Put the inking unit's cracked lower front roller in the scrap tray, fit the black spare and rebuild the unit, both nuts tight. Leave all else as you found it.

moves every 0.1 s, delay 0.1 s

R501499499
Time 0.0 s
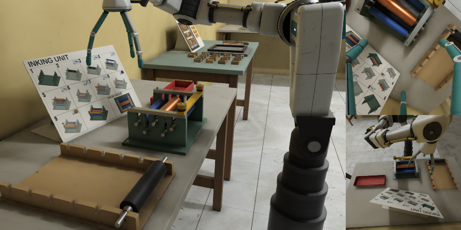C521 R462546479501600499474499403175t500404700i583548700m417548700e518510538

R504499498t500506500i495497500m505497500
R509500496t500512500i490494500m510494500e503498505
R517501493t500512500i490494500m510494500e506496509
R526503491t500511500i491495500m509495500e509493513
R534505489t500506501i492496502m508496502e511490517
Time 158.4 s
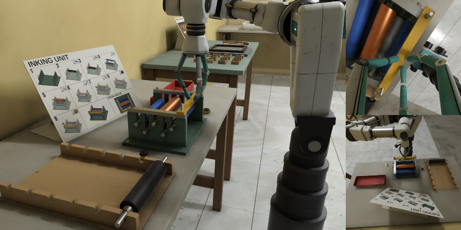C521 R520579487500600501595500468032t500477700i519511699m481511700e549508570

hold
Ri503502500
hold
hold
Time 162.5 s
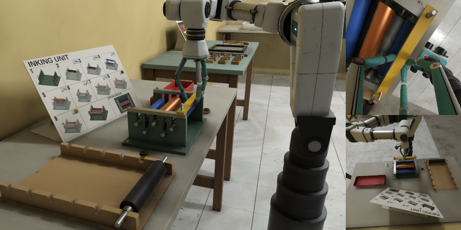C521 R520582488500600501595500468014t500477698i500507698m493507697e549510571

Rm538472474
Rt500541482i459465467
Ri459465466m537471474
hold
hold
R500498499t500542482i460464467m536471475
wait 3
R501497498
R501495498t500542481i461463467m535470475
R501493498
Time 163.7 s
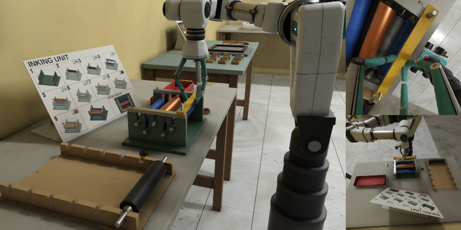C521 R520582488501600501595500468013t500477698i500507698m493507696e549510571

R500492499
R499492499t500543481i462464468m534471477
R499492499
R499494499
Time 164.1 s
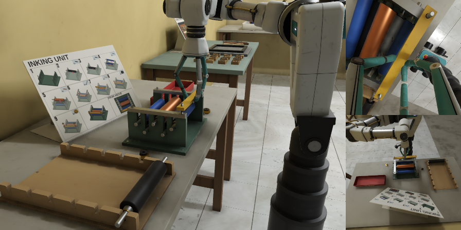C521 R520580488501600501595500468013t500476698i500506698m494506696e549509571

Ri462463468m533470477
hold
Ri463462468m532470478
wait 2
R499500499m531470478
R499502498
R499504498i464462469m530470479
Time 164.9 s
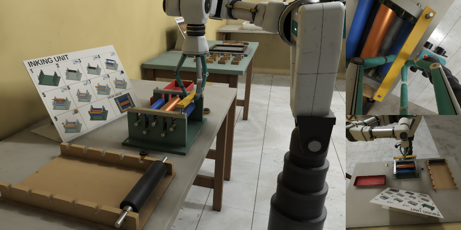C521 R520579488501600501595500468013t500476698i500506698m493506696e549509571

R498506498
R498506499
R499505499t500544481i465461469m529470480
hold
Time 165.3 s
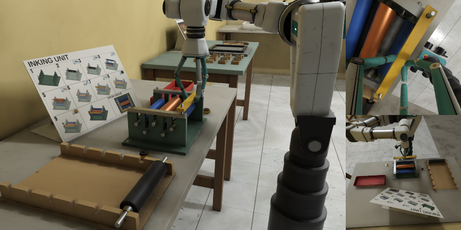C521 R520582488501600501595500468013t500476698i500506698m493506696e548510571

hold
Rm528469480
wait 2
Rt500523492i479482488m515485492
Rt500501500i500500501m501500500
Rt500499500i501500500m499500500
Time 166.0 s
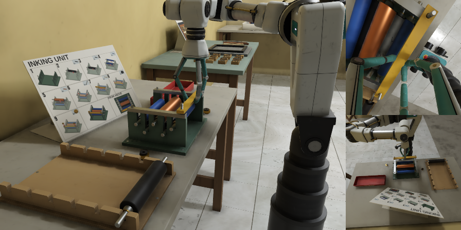C521 R520582488501600501595500468014t500476698i500507699m493507697e548510571

Rt500498500i501500500m499500500
Rt500498500i501499499m499499500
Rt500498500i502499499m498499499
Rt500491500i513503499m487504500
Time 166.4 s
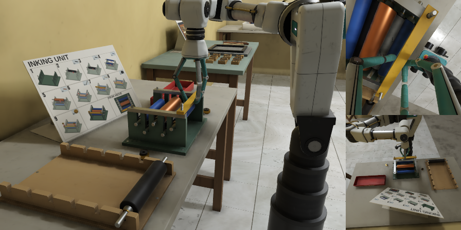C521 R519582488500600501595500468020t500474698i503510699m491509697e548510571

R500499499t500485501i527508499m477509501
Rt500481501i538513499m470513502
Rt500481501i529512500
Rt500482500i517509501m486508501
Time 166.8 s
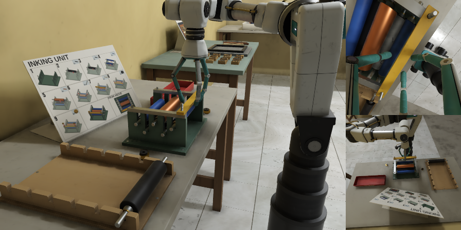C521 R519582488500600501595500468071t500455699i535519698m465520699e549510571

Rt500483500i510507501m489507500
Rt500483500i511507501m488508501
Rt500490500
Rt500497500i505503500m495503500
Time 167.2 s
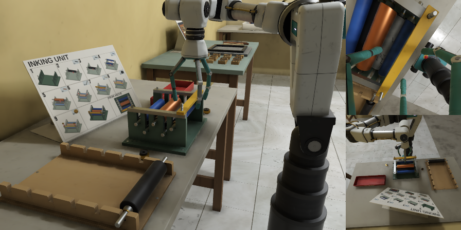C521 R519582488500600501595500468111t500432700i551529700m449530700e549510571

Rt500503500
Rt500504500
Rt500505500
Rt500504500
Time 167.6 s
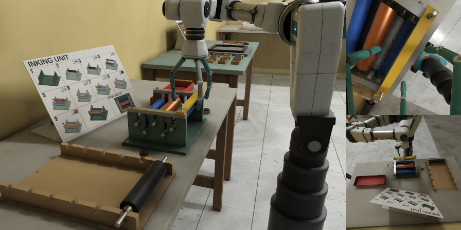C521 R519582488500600501595500468113t500435699i554531700m446531699e549510571

hold
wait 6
R499499499e504498503
R497499500
R495499501
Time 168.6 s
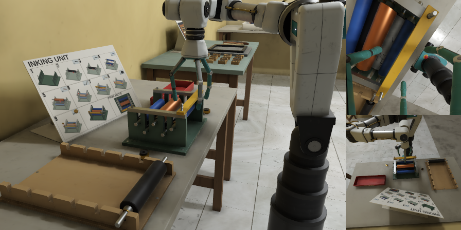C521 R519582488500600501595500468112t500437699i554531700m446531699e549509571

R495500501
R495500501
R496499500
R497499500
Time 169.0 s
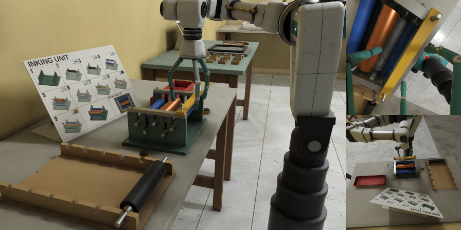C521 R517582489500600501595500468112t500437699i554531700m446531699e549510571

hold
R500499499
hold
hold
Rt500518500i484491500m516491500
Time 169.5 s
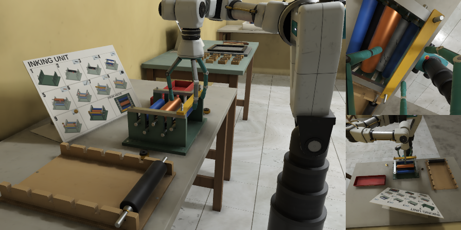C521 R516582489500600501595500468112t500437699i554531700m446531699e549510571

Rt500515501
Rt500518499i485491500m515491500
Rt500518498i491495500m507496500
Rt500517498i489493499m508494500
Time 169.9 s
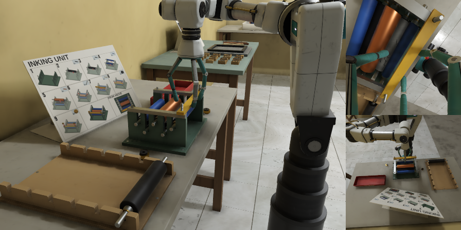C521 R516582489501600501595500468069t500464698i537523700m463523700e549510571

Rt500514499i487491498m510492499
Rt500512499i488489497m511490498
Rt500512499i491489498m510490498
Rt500511499i496489499m507490498
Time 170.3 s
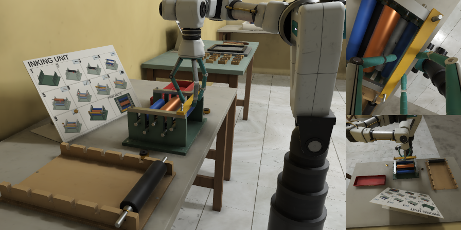C521 R517582488501600501595499468048t500481697i530519699m469519699e549510571

Rt500511499i500490499m503491498
hold
hold
Rt500512498i507502501m493502501
Ri510503501m490503501
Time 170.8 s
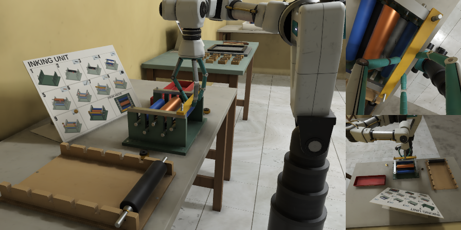C521 R517582488501600501595499468045t500486697i531519699m469519699e549510571

Rt500511497i512503501m488503501
Ri510499500m490499501
Ri504493499m497494500
Ri496488499m505488499
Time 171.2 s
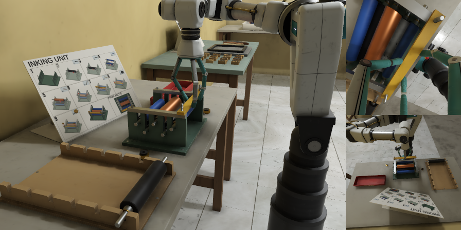C521 R516582489500600501595500468059t500492697i542525700m457525700e549510571

hold
hold
Rm504492499
Rt500509497i497492499
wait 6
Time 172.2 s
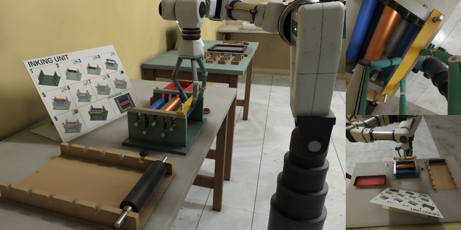C521 R516582489500600501595500468057t500490697i542522700m458522700e549510571

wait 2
R501497499
R501495499
R501493499
R501492498
R501492498
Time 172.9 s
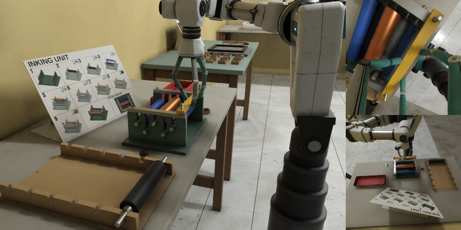C521 R516581489500600501595500468057t500490697i542522700m458522700e549509571

R501491498
hold
R501495499
hold
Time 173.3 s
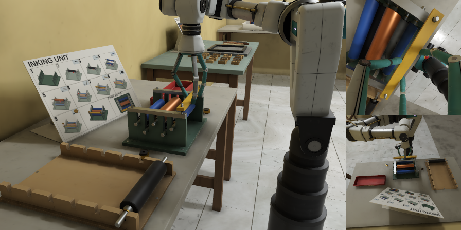C521 R516579489500600501595500468057t500490697i542522700m459522700e549508571

hold
hold
R500495498
R500492498
R500490498
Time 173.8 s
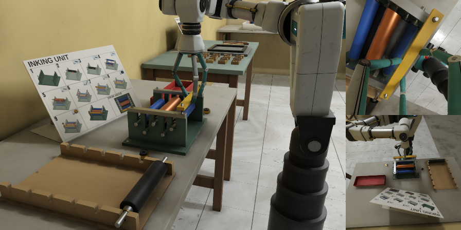C521 R516577489500600501595500468057t500490697i542522700m459522700e549507570

R501489499
R501488499
R501487499
R501485498
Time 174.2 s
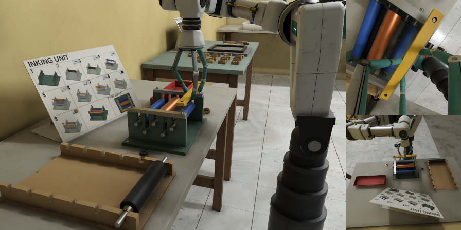C521 R516574489500600501595500468057t500490697i542522700m459522700e549506570

R501483498
R499482496
R495482493
R489483486
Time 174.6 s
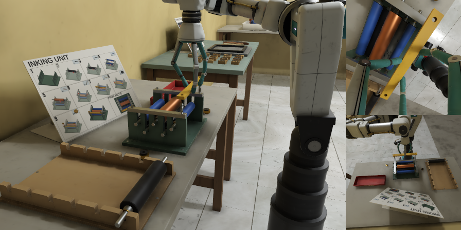C521 R516568488500600501595500468057t500490697i542522700m459522700e548503569

R484484478e482487484
R479487467
R475492457
R472497450
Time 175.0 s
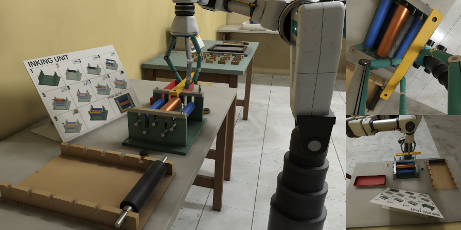C521 R508564478501600501595500468057t500490697i542522700m459522700e538499560

R470500447
R469499447
R469498448
R469498449
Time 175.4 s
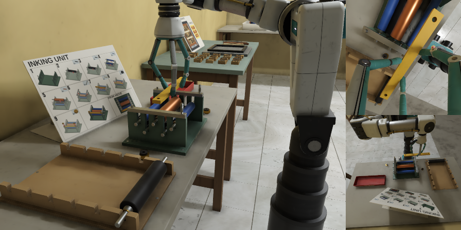C521 R497564459501600501595499468057t500490697i542522700m459522700e523497543

R470498450
R470499449
R470499448
R470500446
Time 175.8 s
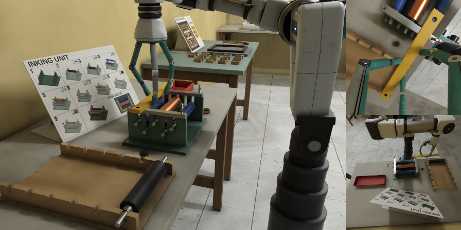C521 R485564441501600501595499468057t500490697i542522700m459522700e514497524

R469499445
R468499446
R468499447
R469500449
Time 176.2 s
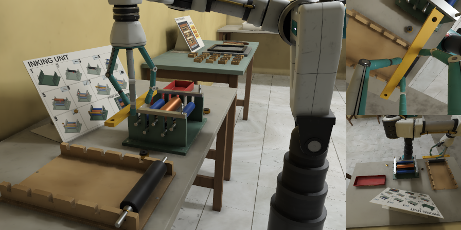C521 R473564422502600501595499468057t500490697i542522700m459522700e508497503

R471501451
R477511461
R484525472
R491543486
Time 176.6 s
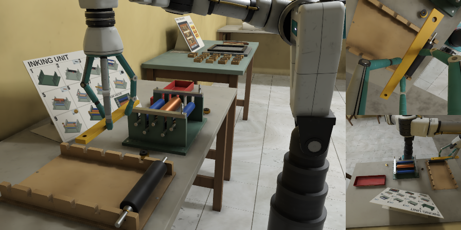C521 R464568407501600501595499468056t500490697i541522700m459522700e507501485

R497554494
R501555499
R502550500
R502541501
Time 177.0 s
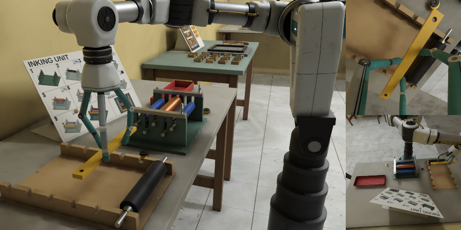C521 R463588406501600501595500468056t500490697i541522700m459522700e505511484

R501533501
R501523501
R501514501
R502506500
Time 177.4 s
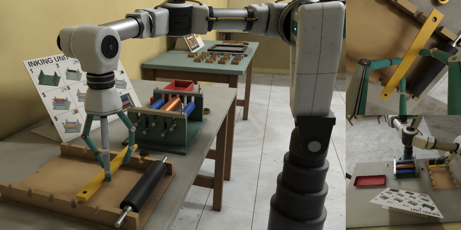C521 R463598406500600501595500468056t500490697i541522700m459522700e505516484

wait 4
R501499500
R501499501
hold
hold
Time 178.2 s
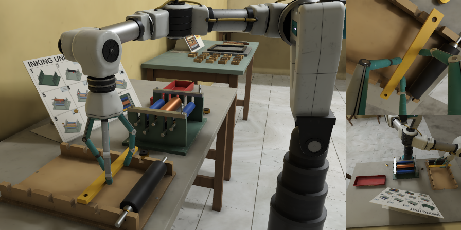C521 R463599406500600501595500468056t500490697i541522700m459522700e505517485

hold
R502501499
R502504499
R501505499
R500505499
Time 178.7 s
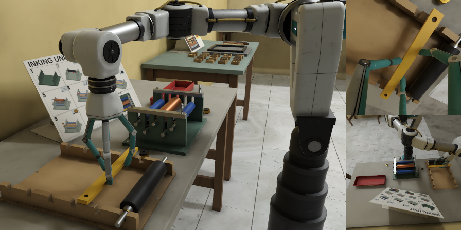C521 R463600406501600501595500468056t500490697i541522700m459522700e505517485

R500503500
R501503500
hold
hold
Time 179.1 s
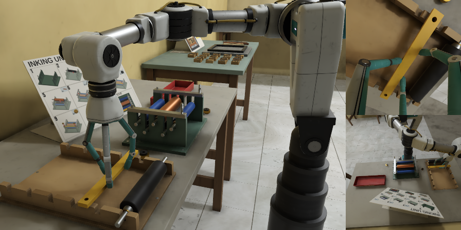C521 R463602406500600501595500468056t500490697i541522700m459522700e505518485

hold
R500499500
hold
hold
hold
